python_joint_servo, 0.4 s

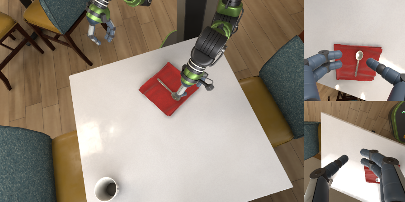R joints -13 9 136 -23 -95 -158, 519 -171 202, 26 0 -97, -91 34 -24, 26, tips 0 -22 146, 12 21 147, -12 21 147. L joints 5 11 121 15 -95 163, 533 231 123, -1 1 -100, 95 -32 -1, 46, tips 0 32 129, 12 -31 131, -12 -31 131. Torso joints 522. Camera 886 342 879, -29 -27 -92, -48 87 -10
right.servo_j([-0.231, 0.163, 2.378, -0.407, -1.651, -2.753])
right.gripper.move(0.026)
right.move_thumb(0.000, -0.022, 0.146)
right.move_index(0.012, 0.021, 0.147)
right.move_middle(-0.012, 0.021, 0.147)
left.servo_j([0.082, 0.196, 2.120, 0.254, -1.665, 2.841])
left.gripper.move(0.046)
left.move_thumb(0.000, 0.032, 0.129)
left.move_index(0.012, -0.031, 0.131)
left.move_middle(-0.012, -0.031, 0.131)
torso.move(0.522)

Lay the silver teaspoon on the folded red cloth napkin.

right.servo_j([-0.232, 0.164, 2.378, -0.409, -1.652, -2.753])
right.move_index(0.012, 0.022, 0.147)
left.servo_j([0.307, 0.286, 2.170, 0.370, -1.828, 2.779])
left.move_index(0.012, -0.032, 0.131)
